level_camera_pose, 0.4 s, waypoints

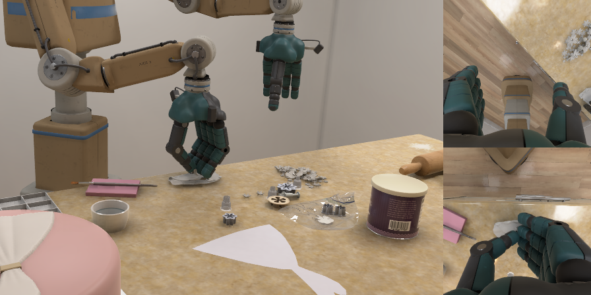R -45 413 1190, -1 100 0, 84 0 54, 0, tips 0 -9 176, 43 12 183, 14 12 183, -14 12 183, -43 12 183. L 180 300 1504, 0 100 0, -21 0 -98, 156, tips 0 97 180, 43 -93 183, 14 -93 183, -14 -93 183, -43 -93 183. Camera 456, 2 30 95, 100 -6 0
R489603548499600500584500554000t500500500i500500500m500500500r500500500l500500500 L545575626500600500479500402156t500500500i500500500m500500500r500500500l500500500

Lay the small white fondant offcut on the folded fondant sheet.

R489604548500600500584500554000t500508497i500496499m500497498r500496499l500496499
